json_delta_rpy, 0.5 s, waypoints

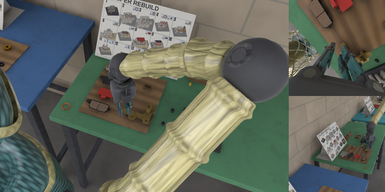R 544 -44 89, 1 -1 -100, 75 -66 1, 20. Base. Camera -6 -359 971, 57 24 -78, 46 -88 7

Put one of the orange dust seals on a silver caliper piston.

{"arm": {"position": {"x": -69.7, "y": 188.9, "z": -19.6}, "rotation": {"roll": 0.5, "pitch": 0.2, "yaw": 27.7}, "grip": 0.13}, "base": {"forward": 0.2, "left": 0.0, "turn_left": 0.0}}
